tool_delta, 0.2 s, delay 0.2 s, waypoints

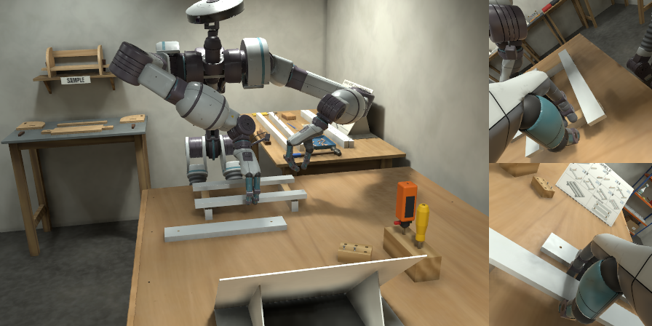R 5 636 1548, -3 100 0, 13 0 -99, 41, tips 21 27 153, 30 88 154, 6 89 154. L 195 582 1719, 0 100 0, 99 0 16, 11, tips 22 -42 153, 29 -73 155, 6 -73 155. Base. Camera 1496, -1 31 95, 100 3 0

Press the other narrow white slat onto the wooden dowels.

R500499500500500500485t501507499i500495499m500496499 L539446510501500500497t500498500i500502500m500501499 B500500500
